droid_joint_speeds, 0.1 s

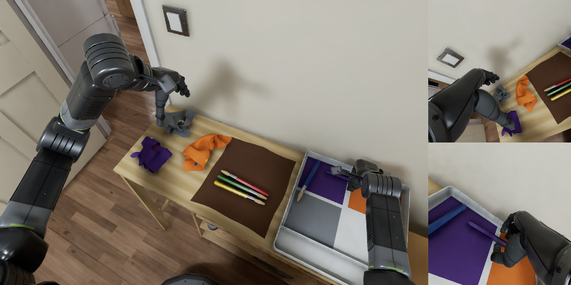R joints 66 31 -57 47 53 -46 13, 706 -333 865, 9 0 -100, 100 0 9, 15, tips 18 26 107, 17 68 107, 7 44 74, -10 40 66, -22 39 59. L joints 83 33 -39 104 55 -115 45, 498 190 1184, 0 0 -100, -100 0 0, 96, tips 15 12 123, 21 -106 124, 4 -106 125, -13 -107 122, -28 -104 102. Torso joints 310. Base. Camera 182 -123 1613, 50 31 -81, 47 -88 -5

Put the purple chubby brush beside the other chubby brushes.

[-0.02, -0.04, 0.01, -0.09, 0.01, 0.06, -0.05, 0.85, 0.000, 0.000, 0.000, 0.000, 0.000, 0.000, 0.000, 0.000, 0.000, 0.000, 0.000, 0.000, 0.000, 0.000, 0.000, 0.00, 0.00, 0.00, 0.00, 0.00, 0.00, 0.00, 0.00, 0.000, 0.000, 0.000, 0.000, 0.000, 0.000, 0.000, 0.000, 0.000, 0.000, 0.000, 0.000, 0.000, 0.000, 0.000, 0.000, 0.000, 0.000, 0.00]
